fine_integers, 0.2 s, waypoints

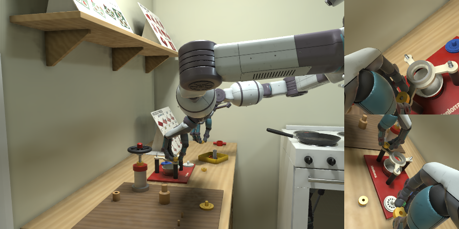R 686 -349 144, 0 0 -100, 61 79 0, 17, tips 22 39 153, 33 77 154, 9 75 154. L 730 -78 114, 0 2 -100, -100 -4 0, 18, tips 22 -38 153, 33 -78 154, 8 -76 154. Base. Camera 282 1089 457, 37 -92 -12, -93 -37 -1
68552,-34915,14440,10091,29732,34,1700,2161,3865,15328,3342,7690,15416,910,7520,15376,72963,-7785,11431,-22496,21703,196,1845,2214,-3822,15290,3310,-7813,15430,828,-7601,15445,0,0,0

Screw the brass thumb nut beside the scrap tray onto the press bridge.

68541,-34932,14443,10092,29735,25,240,2161,5165,14928,3264,6929,15158,906,7066,15224,72981,-7757,11530,-18142,25672,93,365,2284,-4991,14989,3247,-7254,15296,823,-7143,15271,8,-2,1
